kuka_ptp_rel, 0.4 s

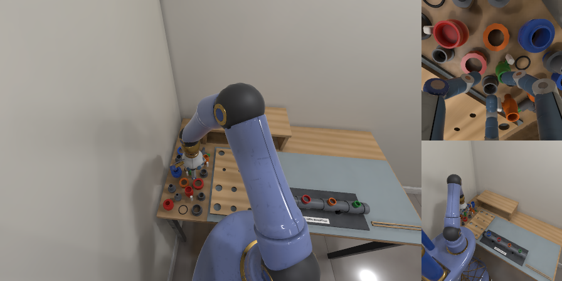R joints -28 44 12 107 -16 30 40, 420 275 90, 1 1 -100, 98 19 1, 35, tips 0 -26 147, 22 12 146, -22 13 146. Torso joints 585. Base. Camera 15 158 843, 61 6 -79, 10 -100 0

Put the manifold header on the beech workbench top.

PTP_REL {A1 7.54, A2 -3.71, A3 9.07, A4 8.91, A5 -13.00, A6 -1.53, A7 -30.40}
GRIP(35.0)
